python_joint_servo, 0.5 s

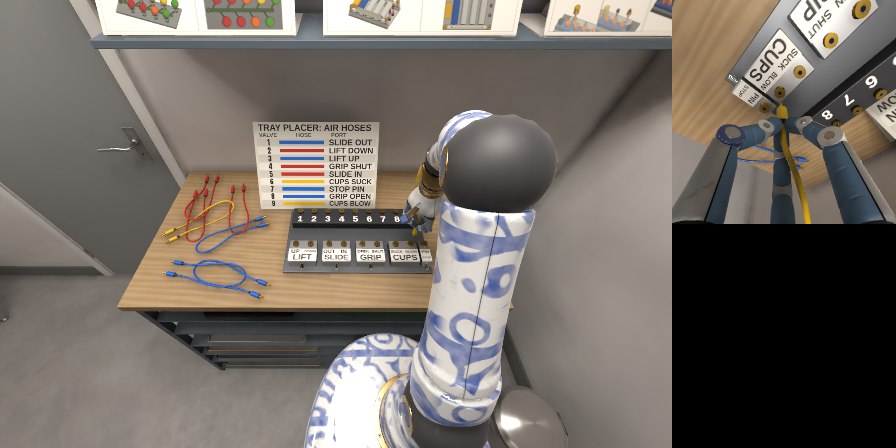R joints -4 23 -17 108 8 42 -30, 516 -84 139, 12 -4 -99, 97 23 11, 4, tips 0 -11 147, 8 5 148, -9 2 147. Torso joints 593. Base. Head 0 50. Camera 17 152 733, 64 0 -77, 0 -100 0
arm.servo_j([-0.070, 0.404, -0.294, 1.886, 0.142, 0.741, -0.521])
arm.gripper.move(0.004)
arm.move_thumb(0.000, -0.011, 0.147)
arm.move_index(0.008, 0.005, 0.148)
arm.move_middle(-0.009, 0.002, 0.147)
torso.move(0.593)
base.move(0.000, 0.000, 0.000)
head.move(0.000, 0.873)

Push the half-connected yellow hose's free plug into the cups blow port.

arm.servo_j([-0.073, 0.395, -0.290, 1.898, 0.134, 0.735, -0.536])
arm.gripper.move(0.000)
arm.move_thumb(0.000, -0.002, 0.142)
arm.move_index(0.004, -0.004, 0.144)
arm.move_middle(-0.002, -0.003, 0.143)
